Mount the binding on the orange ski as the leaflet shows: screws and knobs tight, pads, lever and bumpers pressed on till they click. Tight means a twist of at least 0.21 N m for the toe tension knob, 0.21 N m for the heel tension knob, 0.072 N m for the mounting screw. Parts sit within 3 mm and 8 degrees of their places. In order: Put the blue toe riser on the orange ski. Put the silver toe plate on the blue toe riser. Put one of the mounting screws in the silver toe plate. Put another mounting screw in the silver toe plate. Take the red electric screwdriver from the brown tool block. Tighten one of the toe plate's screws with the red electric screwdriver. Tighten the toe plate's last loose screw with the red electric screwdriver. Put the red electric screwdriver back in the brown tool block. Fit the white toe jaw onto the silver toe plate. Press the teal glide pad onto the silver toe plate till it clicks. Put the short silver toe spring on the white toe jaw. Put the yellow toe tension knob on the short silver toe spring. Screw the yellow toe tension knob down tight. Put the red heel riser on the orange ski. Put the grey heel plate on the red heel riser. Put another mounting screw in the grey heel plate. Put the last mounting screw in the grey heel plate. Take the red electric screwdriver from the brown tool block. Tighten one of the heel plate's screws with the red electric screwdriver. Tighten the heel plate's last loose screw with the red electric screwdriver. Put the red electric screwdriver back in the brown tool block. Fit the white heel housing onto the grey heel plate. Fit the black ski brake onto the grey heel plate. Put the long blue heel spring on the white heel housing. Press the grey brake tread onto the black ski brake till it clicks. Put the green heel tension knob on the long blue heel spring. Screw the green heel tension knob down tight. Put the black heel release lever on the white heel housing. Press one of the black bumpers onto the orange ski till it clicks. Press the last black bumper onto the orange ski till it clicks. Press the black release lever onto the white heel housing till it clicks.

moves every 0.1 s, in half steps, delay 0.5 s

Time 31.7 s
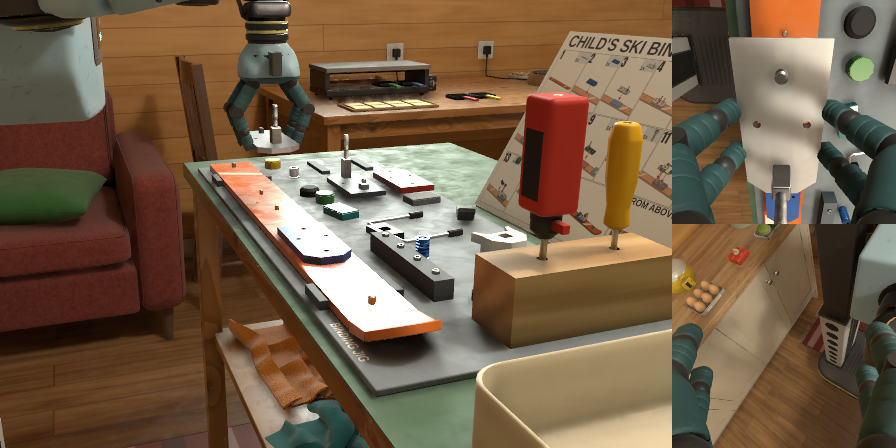C518 R430454383428559537562529573112t519434631i519566631m481566631r481434631e500482396 L477549510500600500594500534053t519533630i519464631m481464631r481533631e437496583

R638544617467564513500e434560359
R644564598465562512500e425550362
R648578585465560512500e429538389
R647594574464556510500e440536415
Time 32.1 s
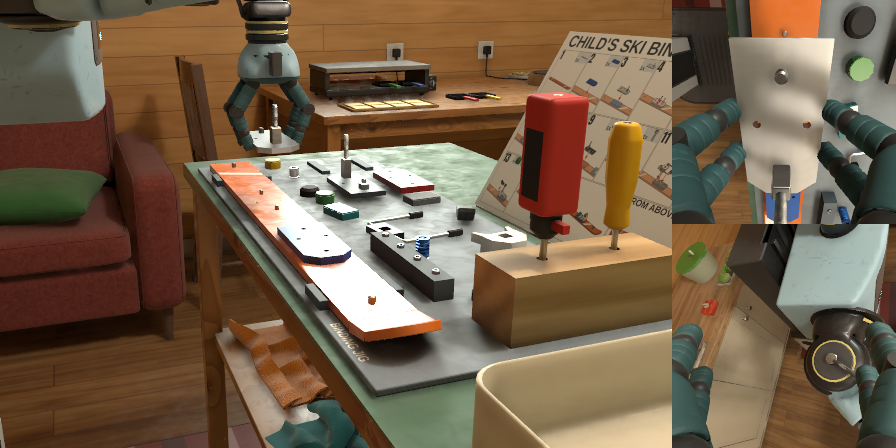C518 R441449405435558549576543549112t519434631i519566631m481566631r481434631e501486397 L477549510500600500594500534053t519533630i519464631m481464631r481533631e437496583

R646606563462554509500e438526421
R640620549460552507500e433512419
R633630536458550506500e433502423
R626638526457546504500e449506442
